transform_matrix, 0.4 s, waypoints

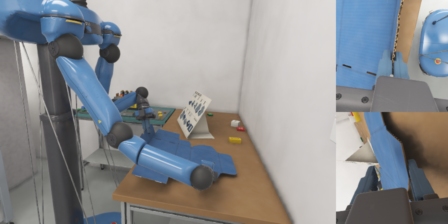R 626 -159 52, 21 89 -40, -20 -37 -91, 53. L 320 87 123, 23 -45 -86, -95 8 -30, 7. Base. Camera 513 -944 507, -8 96 -25, 100 9 3
right matrix: 0.958 -0.199 0.209 0.626 -0.270 -0.365 0.891 -0.159 -0.101 -0.910 -0.403 0.052; gripper: 0.053
left matrix: -0.204 -0.952 0.230 0.320 -0.889 0.081 -0.452 0.087 0.411 -0.296 -0.862 0.123; gripper: 0.007
base: 0.000 0.000 0.000

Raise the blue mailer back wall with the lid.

right matrix: 0.962 -0.086 0.258 0.629 -0.272 -0.268 0.924 -0.155 -0.011 -0.959 -0.282 0.068; gripper: 0.041
left matrix: -0.207 -0.958 0.198 0.321 -0.887 0.099 -0.451 0.086 0.412 -0.269 -0.870 0.117; gripper: 0.000
